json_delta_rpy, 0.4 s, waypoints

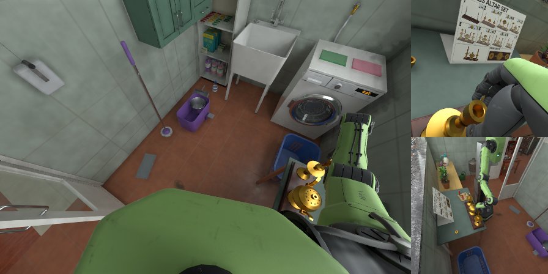R 428 -547 303, 2 1 -100, -91 -42 -3, 33, tips 14 23 124, 25 72 126, 5 71 124, -10 40 60. Base. Camera 114 12 932, 47 9 -88, 18 -98 0

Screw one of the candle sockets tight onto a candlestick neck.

{"arm": {"position": {"x": -1.0, "y": -1.3, "z": -0.2}, "rotation": {"roll": -0.1, "pitch": 1.4, "yaw": 39.4}, "grip": 0.39, "thumb": {"thumb_x": 1.0, "thumb_y": -3.0, "thumb_z": 0.0}, "index": {"index_x": -1.0, "index_y": 2.0, "index_z": 0.0}, "middle": {"middle_x": -0.1, "middle_y": 3.1, "middle_z": 0.8}, "ring": {"ring_x": 0.0, "ring_y": 0.0, "ring_z": 5.0}}}
